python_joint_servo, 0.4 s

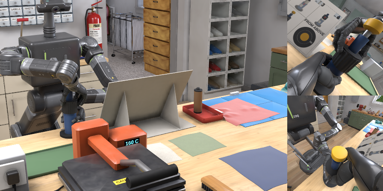R joints 102 23 -98 50 138 -105 -63, 497 -155 995, -43 -18 -88, -26 96 -7, 58, tips 15 10 124, 21 82 125, 4 84 126, -13 78 122, -28 78 109. L joints 53 6 -80 100 -23 -70 154, 504 -167 907, 51 -81 -28, -85 -53 0, 40, tips 15 -20 124, 23 -74 125, 4 -77 125, -12 -80 121, -27 -88 110. Torso joints 247. Base. Camera 1957 -902 1539, -74 59 -31, 62 78 0
right.servo_j([1.784, 0.404, -1.709, 0.871, 2.410, -1.837, -1.093])
right.gripper.move(0.058)
right.move_thumb(0.015, 0.010, 0.124)
right.move_index(0.021, 0.082, 0.125)
right.move_middle(0.004, 0.084, 0.126)
right.move_ring(-0.013, 0.078, 0.122)
right.move_little(-0.028, 0.078, 0.109)
left.servo_j([0.920, 0.107, -1.395, 1.751, -0.403, -1.225, 2.682])
left.gripper.move(0.040)
left.move_thumb(0.015, -0.020, 0.124)
left.move_index(0.023, -0.074, 0.125)
left.move_middle(0.004, -0.077, 0.125)
left.move_ring(-0.012, -0.080, 0.121)
left.move_little(-0.027, -0.088, 0.110)
torso.move(0.247)
base.move(0.000, 0.000, 0.000)

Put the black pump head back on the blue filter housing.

right.servo_j([1.754, 0.415, -1.685, 0.846, 2.431, -1.847, -1.131])
right.gripper.move(0.043)
right.move_thumb(0.016, 0.041, 0.118)
right.move_index(0.021, 0.066, 0.123)
right.move_middle(0.004, 0.072, 0.123)
right.move_ring(-0.012, 0.074, 0.121)
left.servo_j([0.917, 0.111, -1.398, 1.750, -0.402, -1.225, 2.683])
left.gripper.move(0.025)
left.move_thumb(0.014, -0.055, 0.112)
left.move_index(0.021, -0.053, 0.120)
left.move_middle(0.004, -0.065, 0.122)
left.move_ring(-0.012, -0.074, 0.121)
left.move_little(-0.027, -0.089, 0.110)
